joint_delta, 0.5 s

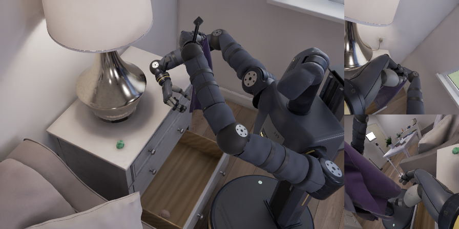R joints 36 86 -58 86 -23 94 141, 311 -378 831, -72 58 -38, 63 78 0, 50, tips 14 14 125, 24 79 125, 7 79 126, -10 40 66, -21 40 59. L joints 118 -18 -78 64 142 -42 51, 266 -379 1181, -79 -47 -40, -56 82 13, 0, tips 14 -39 125, 24 -48 125, 7 -48 126, -10 -43 56, -22 -42 51. Torso joints 533. Camera 692 661 2007, -19 -63 -75, -96 28 1

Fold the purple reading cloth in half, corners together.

R487512492534508473494501t500500500i500500500m500500500r500500499l500500500 L500500500501500501501500t505465482i494517492m497518489r500500500l500500500
